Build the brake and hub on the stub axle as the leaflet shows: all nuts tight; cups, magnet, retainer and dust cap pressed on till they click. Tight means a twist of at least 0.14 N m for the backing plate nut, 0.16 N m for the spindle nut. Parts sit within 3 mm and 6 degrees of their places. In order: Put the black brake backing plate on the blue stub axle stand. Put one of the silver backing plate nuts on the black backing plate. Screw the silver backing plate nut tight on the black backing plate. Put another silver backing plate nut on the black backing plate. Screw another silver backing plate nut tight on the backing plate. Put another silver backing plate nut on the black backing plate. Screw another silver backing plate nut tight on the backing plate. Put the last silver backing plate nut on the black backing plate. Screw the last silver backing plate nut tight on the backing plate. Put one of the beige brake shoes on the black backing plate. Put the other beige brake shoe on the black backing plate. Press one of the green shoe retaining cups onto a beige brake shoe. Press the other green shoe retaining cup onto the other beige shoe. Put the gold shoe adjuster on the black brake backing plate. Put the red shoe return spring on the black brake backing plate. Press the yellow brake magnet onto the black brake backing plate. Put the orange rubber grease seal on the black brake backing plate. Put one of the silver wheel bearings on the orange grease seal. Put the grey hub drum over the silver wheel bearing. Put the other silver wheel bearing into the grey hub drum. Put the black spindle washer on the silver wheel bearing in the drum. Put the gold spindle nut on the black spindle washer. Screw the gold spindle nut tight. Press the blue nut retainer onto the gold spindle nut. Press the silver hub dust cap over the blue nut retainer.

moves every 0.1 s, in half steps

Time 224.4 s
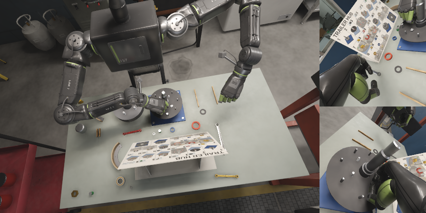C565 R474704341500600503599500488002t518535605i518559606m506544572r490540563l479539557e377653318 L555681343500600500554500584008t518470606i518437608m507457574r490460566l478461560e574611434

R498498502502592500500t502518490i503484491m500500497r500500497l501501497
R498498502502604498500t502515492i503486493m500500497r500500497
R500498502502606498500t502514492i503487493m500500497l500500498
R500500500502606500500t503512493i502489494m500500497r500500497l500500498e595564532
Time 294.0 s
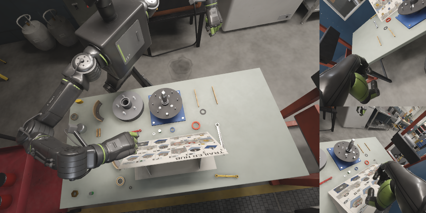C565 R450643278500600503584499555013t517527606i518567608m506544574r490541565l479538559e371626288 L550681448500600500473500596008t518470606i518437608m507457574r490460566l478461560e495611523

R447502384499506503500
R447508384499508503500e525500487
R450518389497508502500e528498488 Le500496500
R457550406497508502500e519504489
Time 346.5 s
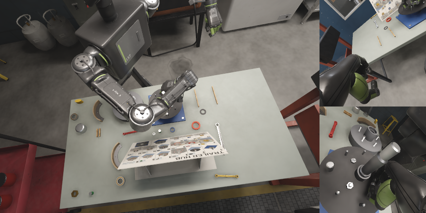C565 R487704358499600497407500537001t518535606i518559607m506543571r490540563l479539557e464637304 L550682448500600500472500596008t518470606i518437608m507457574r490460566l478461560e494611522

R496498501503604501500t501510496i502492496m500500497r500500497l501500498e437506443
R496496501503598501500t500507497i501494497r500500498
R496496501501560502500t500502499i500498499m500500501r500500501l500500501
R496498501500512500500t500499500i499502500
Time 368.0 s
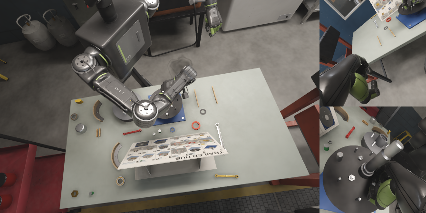C565 R487704358500600496401500511001t516535606i518559606m507543571r490540563l479540557e466638307 L550681448500600500472500596008t518470606i518437608m507457574r490460566l478461560e494611522

R497496502502602499500m500500497r500500497l501501498e445512448
R498496504503604501500t505513493i502489495m500500497r500500497l501501498
R499496506503596501500t504509495i501493496e437504451
R502496506502558499500t501503499i500498499m500500501r500500501l500500501
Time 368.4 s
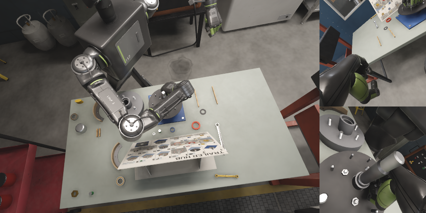C565 R486704358497600498434500575001t516535606i519557606m507544567r490540559l479541554e453640295 L549681447500600500472500596008t518470606i518437608m507457574r490460566l478461560e494611522

R504496507500512500500t498498500i500503500m500500502
R504496507500460500500t497496501i499505500
R503498505499420498500t498497501
R498500501499402498500t499498500e566488554
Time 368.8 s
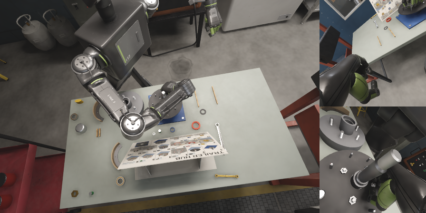C565 R487704359498600498420500560006t514531607i518562606m507544569r490540561l479541555e457640299 L550681448500600500472500596008t518470606i518437608m507457574r490460566l478461560e494611522

R496500498499396498500
R495500496499396498500t501500499m500500501r500500501l500499501
R495500496499404498500t503504500i500497501m499500505r500500505l500499504
R496498498499438498500t504506498i501496499m499500504r500500504l500499503e527486530
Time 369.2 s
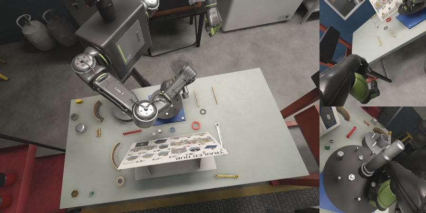C565 R487704358500600498400500491005t515532606i518562607m507543571r490540563l479540557e468638309 L550681448500600500472500596008t518470606i518437608m507457574r490460566l478461560e494611522

R497498499498482501500t504516492i503487493m499500500r500501500l501500500
R497498499498538501500t504523486i504481487m500500497r500500497l501500497
R497498499500580500500t503520488i502485490
R497498499502600499500t503517491i501487493m501500497r499500497l500500498e457510454
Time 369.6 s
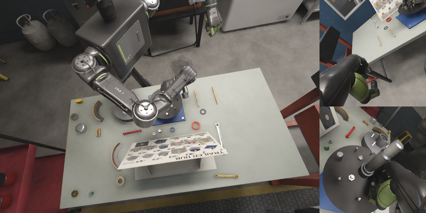C565 R487704358500600497400500510001t515535606i520559606m506543570r491540562l479539556e466639307 L550681448500600500472500596008t518470606i518437608m507457574r490460566l478461560e494611522

R496496501503604501500t504513493i500490495m500500497r499500497l500500498
R496496501501604502500t506511494i499491496m500500497l500500498
R497498502501596502500t505508495i499493496e437506451
R500496507502560499500t501503499i502497499m500500501r500500501l500500501
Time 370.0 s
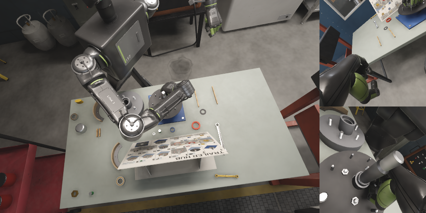C565 R486704358497600497434500575000t517535606i520558606m506543567r490540559l479540554e453640295 L549681447500600500472500596008t518470606i518437608m507457574r490460566l478461560e494611522

R502496506502514499500t496499500i502501500m500500502
R502498506502460499500t496496500i501504500
R501500504499420498500i501505500
R497500502497402499500t499498500i501503500e567492556
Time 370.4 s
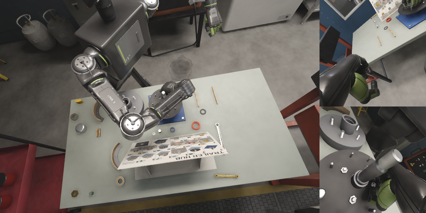C565 R487704358499600498420500560005t514532606i522561606m506543569r490540561l478540555e457640299 L550681448500600500472500596008t518470606i518437608m507457574r490460566l478461560e494611522

R494500499497398499500m500500501r500500501
R496500498499398498500e552486552
R496500498500406500500t502499500i498501501m500500503r500500502l500500502
R498498497500440500500t503499500r500500502
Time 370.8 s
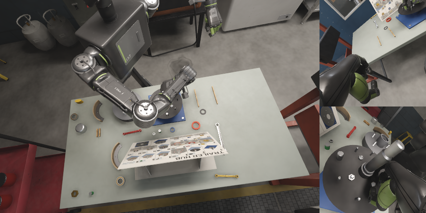C565 R487704358500600497400500491006t514531606i522562607m506543570r490540562l478540556e468638309 L550681448500600500472500596008t518470606i518437608m507457574r490460566l478461560e494611522

Ri498501501r500500502
Rl501500501
hold
Ri499501501
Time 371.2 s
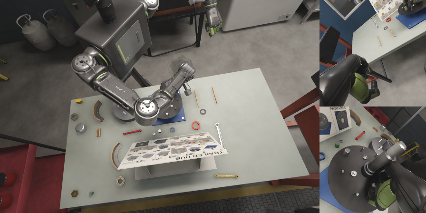C565 R487704358500600497402500482007t516531606i520562607m506543572r490540564l479540558e469638310 L550681448500600500472500596008t518470606i518437608m507457574r490460566l478461560e494611522

hold
R497498502500510500500
R497498502500528500500
R497498499500532500500t501505500i499496500m500500503r500500502l500500502
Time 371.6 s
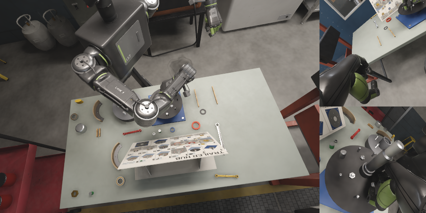C565 R487704358500600497400500494007t516531606i519563608m506543572r490540564l479540558e468638309 L550681448500600500472500596008t518470606i518437608m507457574r490460566l478461560e494611522

R497500499500518500500
Ri499495500m500500502
R497498499t501498500i500496500
Ri500500501e504490502
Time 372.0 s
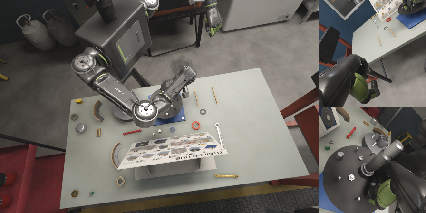C565 R487704358500600497400500499003t517532606i518558608m506543574r490540566l479539559e467639308 L550681448500600500472500596008t518470606i518437608m507457574r490460566l478461560e494611522

Rt501508496i501493496m500500498r500501499l500500499
R497500499t502518491i503485490m500500497r500500497l500500497
Rt503523486i505480485m500500497l501500497
Rt503522486m500500497r500500497
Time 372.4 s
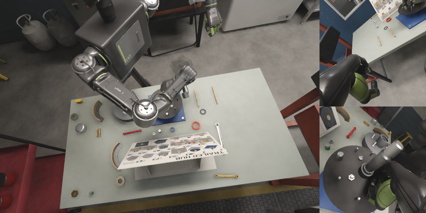C565 R487704358500600497400500499001t518534606i519558608m506543571r490540563l479540557e467637308 L550681448500600500472500596008t518470606i518437608m507457574r490460566l478461560e494611522

Rt503523485i505478484m500500497r500500497l501501498
Rm500500497l501500498
Rm500500497r500500497l500500498
R496500501500512500500m500500497l500500498
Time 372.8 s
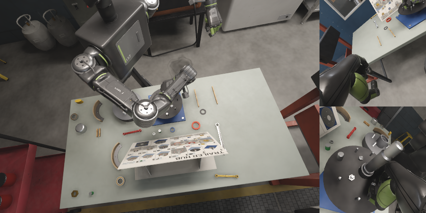C565 R487704358500600497400500500001t518535606i518558608m506543567r490540560l479540554e467637308 L550681448500600500472500596008t518470606i518437608m507457574r490460566l478461560e494611522

R496500501500536500500m500500497r500501497l500500498
R496500501500552500500
R497500502502556499500m500501498l500501498
R498500504502550499500
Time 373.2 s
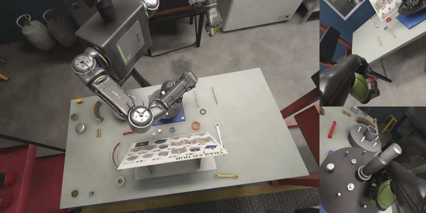C565 R487704358499600497406500535001t514534606i518558608m506544564r490541557l479541552e463639304 L550681448500600500472500596008t518470606i518437608m507457574r490460566l478461560e494611522

R498500504503540501500m500501498r499501499
R498500504501526502500e488500489
R499500506500514500500
R499498506t505513493i502487492
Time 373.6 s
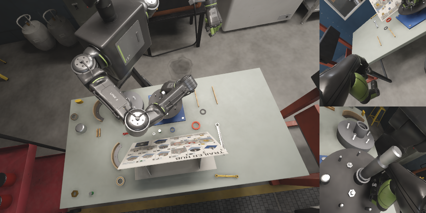C565 R487704358498600497413500549001t512535606i519558609m506545563r490541557l478541551e460639301 L550681448500600500472500596008t518470606i518437608m507457574r490460566l478461560e494611522

Rt501500500i500499500m500500501r501500500
R498496504t499498500i498502500
Rt498495501i496506500
R496498501500478500500t500494501i498507499m500499503r500499502l500499502
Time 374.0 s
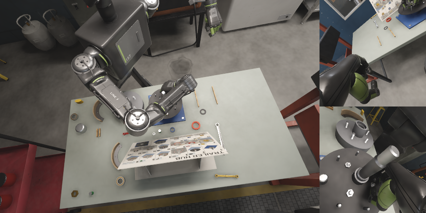C565 R487704358498600497412500548006t512531607i519561608m506544564r491541557l478541551e460639301 L550681448500600500472500596008t518470606i518437608m507457574r490460566l478461560e494611522

R496500498499442498500t503497500m500499506l501498503
R499500498499416498500t504500499i499502499m500500506r499499506l500499505e544490543
R499502498499406498500t504501499m500500506r500499504
R496500498500428500500i500499500m500500505l500500502
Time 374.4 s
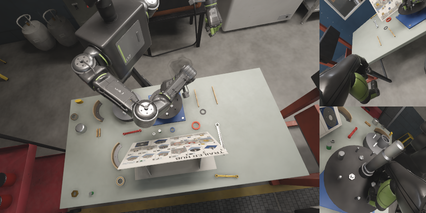C565 R487704358501600497401500490009t516530606i518565607m506544572r490540562l478540556e467638309 L550682448500600500472500596008t518470606i518437608m507457574r490460566l478461560e494611522

R496498498500466500500r500500502l500500502
Rr500500502
Rr500500502
R497498499500500500500r500500502l501500502
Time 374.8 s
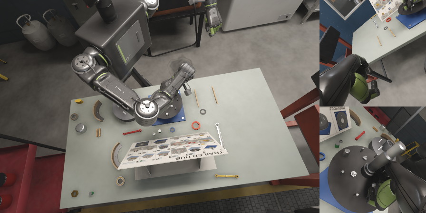C565 R487704358501600497402500482009t517530606i518564608m506543574r490540564l478539558e468638310 L550681448500600500472500596008t518470606i518437608m507457574r490460566l478461560e494611522

hold
hold
hold
R497496499
R497488499e504488502
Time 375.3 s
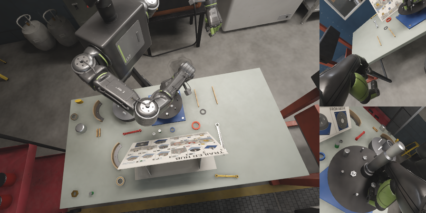C565 R487703358500600497402500482009t517530606i518564608m506543574r490540566l479539560e469638310 L550681448500600500472500596008t518470606i518437608m507457574r490460566l478461560e494611522

R497476499
R497468499
R497466499
R497474499
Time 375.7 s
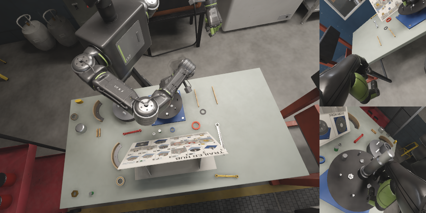C565 R487697358501600497402500482009t517530606i518564608m506543574r490540566l479539560e469634310 L550681448500600500472500596008t518470606i518437608m507457574r490460566l478461560e494611522

R497486499
hold
hold
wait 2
L497458499
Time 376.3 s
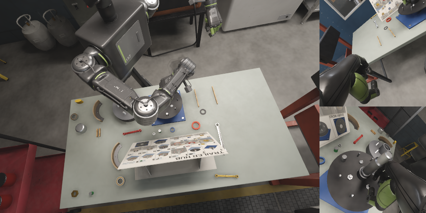C565 R487697358500600497402500482009t517530606i518564608m506543574r490540566l479539560e469633309 L550681448500600500472500596008t518470606i518437608m507457574r490460566l478461560e494611522

L497426499
L494444499
L494480499
L497496499
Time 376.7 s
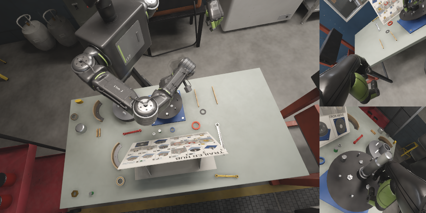C565 R487697358500600497402500482009t517530606i518564608m506543574r490540566l479539560e469633309 L549671448500600500472500596008t518470606i518437608m507457574r490460566l478461560e491610522

hold
hold
hold
L494496499
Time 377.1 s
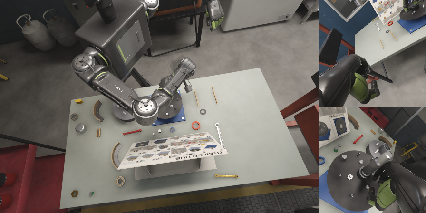C565 R487697358500600497402500482009t517530606i518564608m506543574r490540566l479539560e469633309 L550671448500600500472500596008t518470606i518437608m507457574r490460566l478461560e492610522

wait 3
L496498498
hold
L497496492502502499500
L498496489503504498500
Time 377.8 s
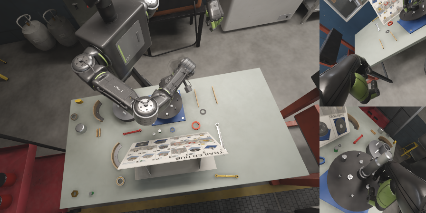C565 R487697358500600497402500482009t517530606i518564608m506543574r490540566l479539560e469633309 L549671447500600500473500596008t518470606i518437608m507457574r490460566l478461560e492610522

L499496484504508499500e520500494
L498494479504508499500e523498491
L498494475506508498500e527500489
L499494470506510498500e533502485
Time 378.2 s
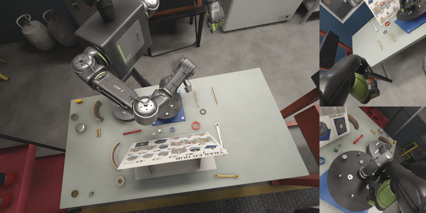C565 R487697358500600497402500482009t517530606i518564608m506543574r490540566l479539560e469633309 L550671443501600504478496598008t518470606i518437608m507457574r490460566l478461560e497610520

L496494466506512498500e536504482
L498494465503512498500e534514486
L496494462503510498500e536518485
L497494461503510498500e536520485
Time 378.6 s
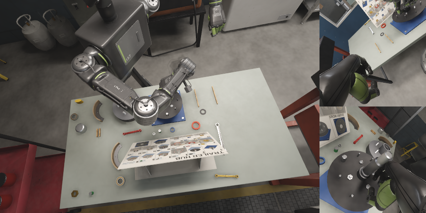C565 R487696358500600497402500482009t517530606i518564608m506543574r490540566l479539560e469633309 L550670436503600507487493599008t518470606i518437608m507457574r490460566l478461560e505612517

L496496459501510497500e535524484
L495496460499508498500e534530482
L496494462499504498500e532538483
L499494467496502498500e525546488
